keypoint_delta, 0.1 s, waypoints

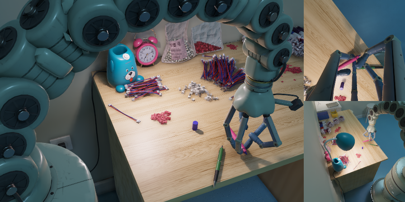R 238 603 546, 1 100 -2, -95 1 -30, 13, tips 0 -9 193, 15 -5 133, 8 12 196, -9 13 196, -15 -5 133. Camera 634, 0 63 77, 100 0 0

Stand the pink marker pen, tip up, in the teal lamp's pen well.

R465467508508496479533499485t500506496i500500499m490486494r506492497l500500499
